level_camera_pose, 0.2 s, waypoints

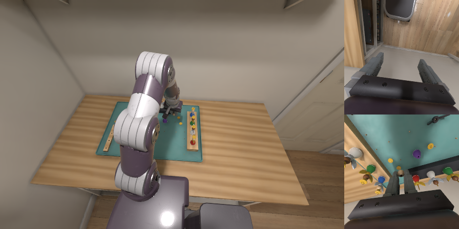R 13 667 532, 7 97 23, -96 0 27, 17. L -468 521 -132, 0 100 0, -7 0 -100, 94. Base. Head -86 52. Camera 1596, 0 79 61, 100 0 0
R503667383507597523404500527017 L383630217500600500493500400094 B500500500 E500500

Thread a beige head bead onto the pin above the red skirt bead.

R502661390506597524403500524014 E501500
